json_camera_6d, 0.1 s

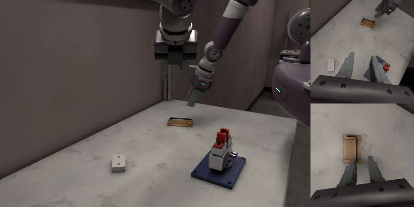R 146 -9 1010, -31 82 47, 1 -49 87, 30. L 51 -78 639, 5 58 82, 100 2 -7, 40. Base. Camera 378, 0 -96 -29
{"right": {"position": [0.146, -0.009, 1.010], "rotation": [-0.950, -0.276, -0.147, 0.009, -0.495, 0.869], "gripper": 0.030}, "left": {"position": [0.051, -0.078, 0.639], "rotation": [0.059, -0.817, 0.574, 0.997, 0.020, -0.075], "gripper": 0.040}, "base": [0.000, 0.000, 0.000]}

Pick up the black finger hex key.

{"right": {"position": [0.132, 0.014, 1.005], "rotation": [-0.890, -0.426, -0.165, 0.161, -0.630, 0.760], "gripper": 0.030}, "left": {"position": [0.050, -0.077, 0.641], "rotation": [0.059, -0.817, 0.573, 0.997, 0.018, -0.077], "gripper": 0.040}, "base": [0.000, 0.000, 0.000]}
